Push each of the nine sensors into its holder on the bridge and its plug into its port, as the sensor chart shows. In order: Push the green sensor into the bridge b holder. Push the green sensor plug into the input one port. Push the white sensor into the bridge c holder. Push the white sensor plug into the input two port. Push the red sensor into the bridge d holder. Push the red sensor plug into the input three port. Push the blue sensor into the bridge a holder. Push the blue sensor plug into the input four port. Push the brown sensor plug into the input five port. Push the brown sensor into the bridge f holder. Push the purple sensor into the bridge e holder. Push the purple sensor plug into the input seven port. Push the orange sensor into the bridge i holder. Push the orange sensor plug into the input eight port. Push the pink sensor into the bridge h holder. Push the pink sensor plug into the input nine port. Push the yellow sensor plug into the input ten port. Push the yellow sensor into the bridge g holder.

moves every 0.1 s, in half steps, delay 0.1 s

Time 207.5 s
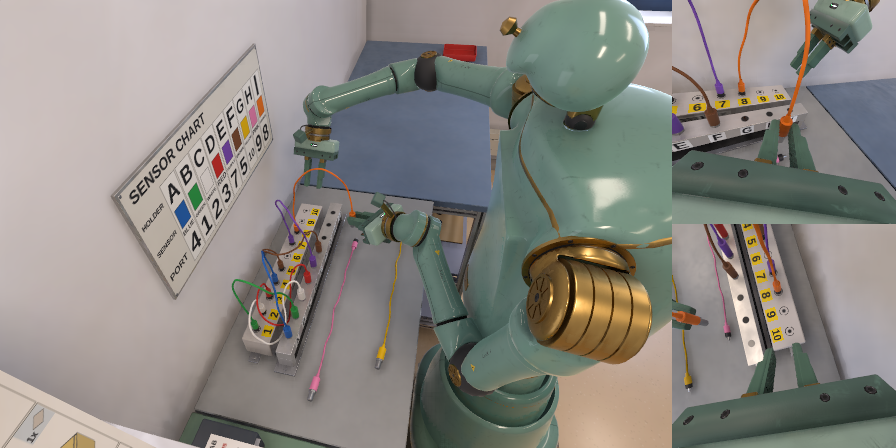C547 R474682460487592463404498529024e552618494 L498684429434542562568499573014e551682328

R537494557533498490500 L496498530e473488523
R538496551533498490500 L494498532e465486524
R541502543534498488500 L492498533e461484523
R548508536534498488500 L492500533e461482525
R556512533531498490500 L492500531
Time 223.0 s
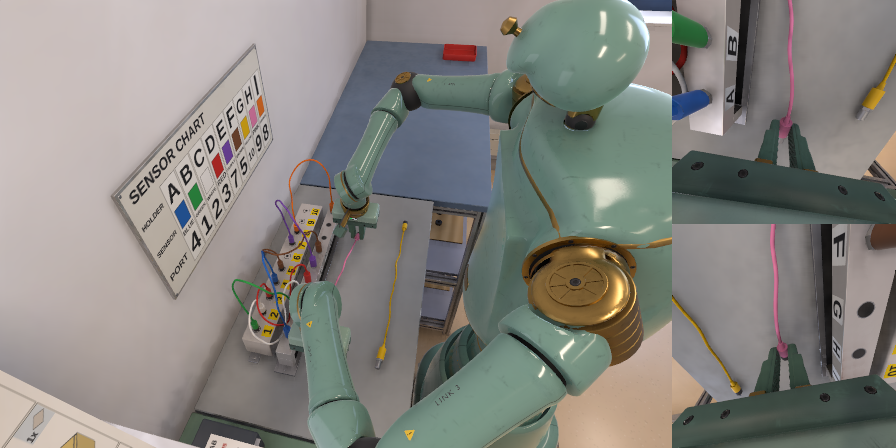C547 R503704430503599512403500524012e539626481 L481703341499600503597502477014e503635271

R505486505467500508500 L518484534533500492500
R505484507467500510500 L519482539533500490500
R505482507465500510500 L521480545535500490500
R505480509463500510500 L522480549537500490500
R507480511465500508500 L522480549535498492500
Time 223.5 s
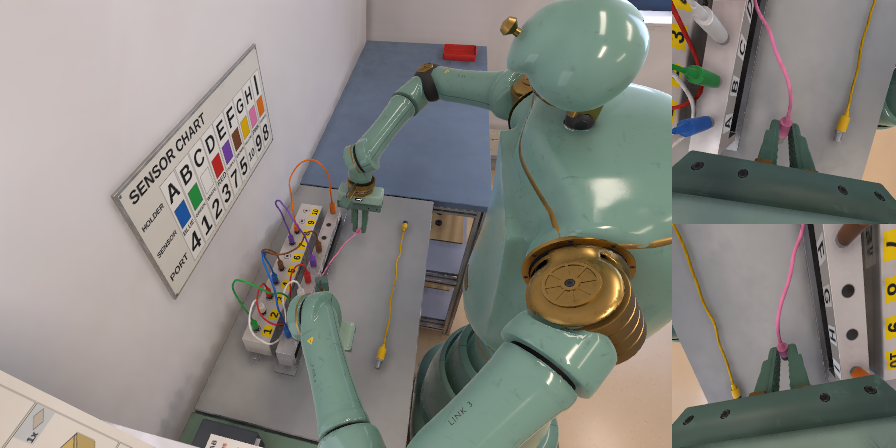C547 R504700432495598481403500524012e555627493 L486699352507594534597501478014e507637266

R507480511465500508500 L522478551535494492500
R506478513467500508500 L520478553533492492500
R506476515469500508500 L518476555531490494500
R506476519473500507500 L515476556529486495500
R501474526473500507500 L515476562529482495500
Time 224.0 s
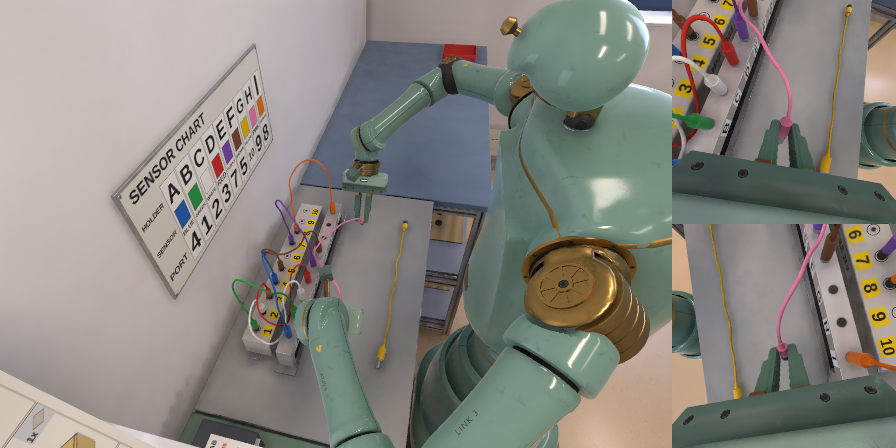C547 R505694435489588454403500523012e570626500 L490693366508580560599501486014e510642266

R496470532471500507500 L516474566531480498500
R489466537471500507500 L518472571531478498500
R485464540473500507500 L518472571528476499500
R483464542473500507500 L518472571528474501500
R481466544475500507500 L518472571526474501500
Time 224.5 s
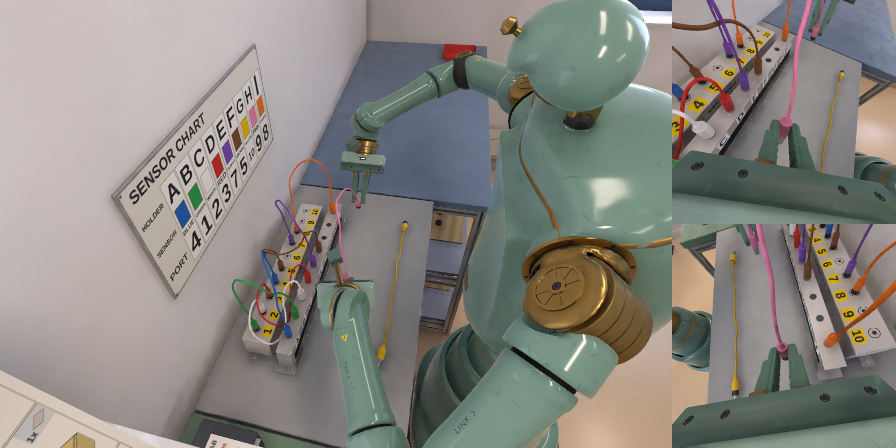C547 R502685445484573433403501523012e578625502 L494686384495561579600500507014e514652271

R481468542477500507500 L516474568524472503500
R479472540479500506500 L512476566522470505500
R478476536483500504500 L509480561518468504500
R474480531487498505500 L507484555516466504500
R473486525490498503500 L507490545510466503500
